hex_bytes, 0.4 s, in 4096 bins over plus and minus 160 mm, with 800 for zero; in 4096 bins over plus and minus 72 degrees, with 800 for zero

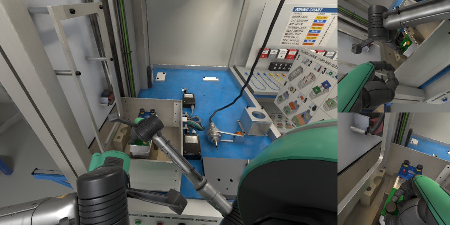R -137 458 442, -41 91 9, 5 -8 100, 14, tips 15 27 125, 15 67 126, 6 43 74, -10 41 66, -22 40 59. L -128 365 199, -35 93 7, 4 9 -100, 0, tips 33 -78 95, 29 -110 121, 5 -40 64, -10 -37 59, -22 -38 54. Base. Head -36 36. Camera 1437, 1 60 80, 100 -2 0

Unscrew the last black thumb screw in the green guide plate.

7FC8098048617C8701FFF8058377F88027C97F8800800800800800800800800800800800800800800800FFF800800800800800800800800800800800800800800800800800800800800
